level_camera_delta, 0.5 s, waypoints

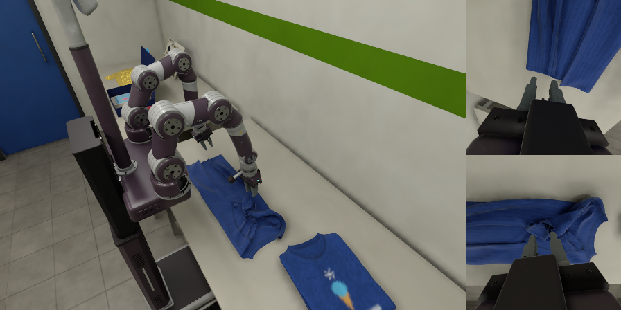R 41 901 858, 7 100 5, 63 -1 -77, 28. L -182 892 1203, 19 97 14, -84 24 -49, 28. Base. Camera 1034, -3 63 78, 100 5 0

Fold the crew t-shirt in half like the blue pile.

R503521500494432497500 L500500500 B500500500
